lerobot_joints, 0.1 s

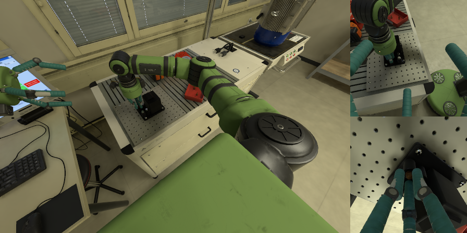R joints 77 28 -77 86 -102 96 -13, 524 -121 59, 0 0 -100, 93 -37 0, 14. L joints 63 31 -30 93 -65 90 -15, 465 43 305, -17 -89 -43, -92 -2 39, 102. Torso joints 754. Camera 107 -43 520, 45 -34 -83, -60 -80 0
{"right_j1.pos": 77.3, "right_j2.pos": 28.5, "right_j3.pos": -77.2, "right_j4.pos": 85.5, "right_j5.pos": -101.7, "right_j6.pos": 95.8, "right_j7.pos": -13.3, "right_grip.pos": 14, "left_j1.pos": 63.3, "left_j2.pos": 31.0, "left_j3.pos": -29.6, "left_j4.pos": 92.6, "left_j5.pos": -65.2, "left_j6.pos": 89.5, "left_j7.pos": -15.0, "left_grip.pos": 100, "t1.pos": 754.3}

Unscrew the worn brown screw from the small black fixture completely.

{"right_j1.pos": 75.7, "right_j2.pos": 28.2, "right_j3.pos": -74.8, "right_j4.pos": 85.4, "right_j5.pos": -103.3, "right_j6.pos": 97.2, "right_j7.pos": 12.8, "right_grip.pos": 14, "left_j1.pos": 63.2, "left_j2.pos": 31.0, "left_j3.pos": -29.6, "left_j4.pos": 92.8, "left_j5.pos": -65.2, "left_j6.pos": 89.5, "left_j7.pos": -15.0, "left_grip.pos": 100, "t1.pos": 754.9}
